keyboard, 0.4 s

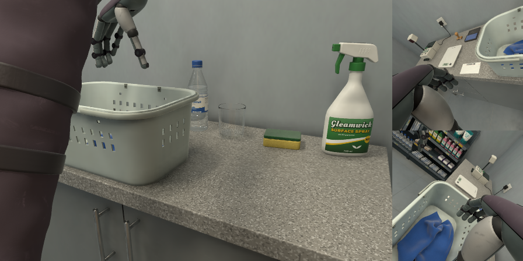R -164 62 655, 1 100 -1, -86 1 50, 114, tips 15 -22 138, 21 107 141, 4 107 140, -12 107 136, -28 109 119. L -461 80 497, 0 100 0, 26 0 -96, 114, tips 15 24 137, 21 -109 141, 4 -109 141, -13 -110 136, -28 -111 118. Camera 299, 0 32 95, 100 2 0

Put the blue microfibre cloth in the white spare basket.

esc
